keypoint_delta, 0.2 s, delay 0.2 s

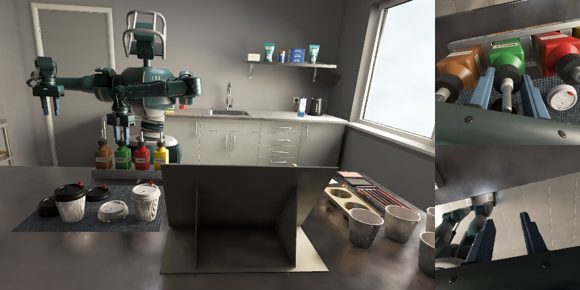R -739 205 1136, 0 100 0, -100 0 -7, 36. L -404 306 1069, 0 100 0, 94 -1 -33, 36. Base. Camera 467, 1 27 96, 100 -5 0

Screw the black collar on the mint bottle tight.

R500500500 L500500500512500493488500507 B500500500
